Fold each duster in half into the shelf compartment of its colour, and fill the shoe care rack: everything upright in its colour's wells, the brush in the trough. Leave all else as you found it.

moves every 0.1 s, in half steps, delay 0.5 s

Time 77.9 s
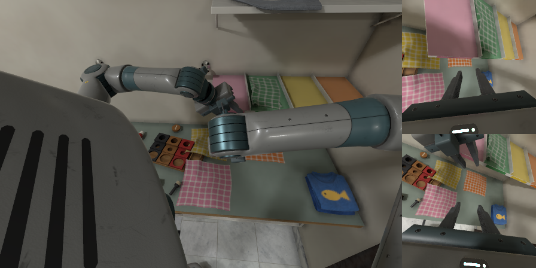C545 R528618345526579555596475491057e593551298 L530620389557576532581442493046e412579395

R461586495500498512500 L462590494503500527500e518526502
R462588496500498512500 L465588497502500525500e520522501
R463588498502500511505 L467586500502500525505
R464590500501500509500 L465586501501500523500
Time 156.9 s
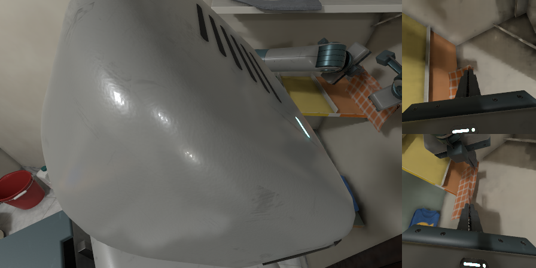C545 R645586372556559558575434494003e625548249 L650586418581539544545411496003e517577417

R534502555500500493500 L532500553
R534502555 L532500556
R534502555501500494500 L532502556
R534502555501500494500 L530502557501500497500
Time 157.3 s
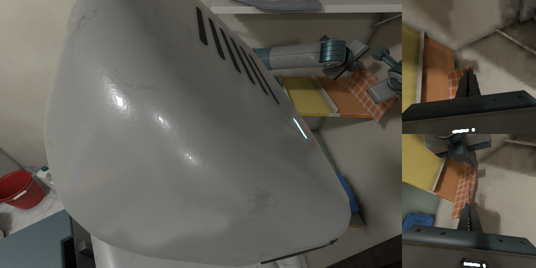C545 R652586382558557557573432494003e623550258 L656587429581538544545411496003e520577415

R532506556501500494500 L530506557
R529508555501500494500 L527508556
R524510551 L526512550500500500500
R520512544 L520512544501500502500
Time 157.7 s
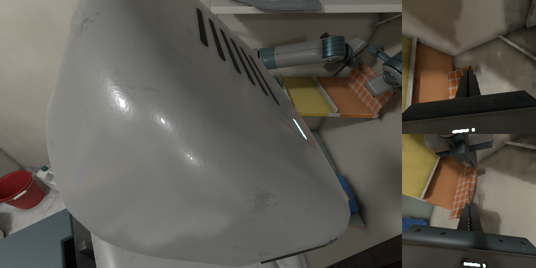C545 R658587392560556557571430494003e620553268 L662587439581538544544411496003e524577413

R515510533 L515510533
R510508522 L510508522
R505502511 Le523490480
R501500502
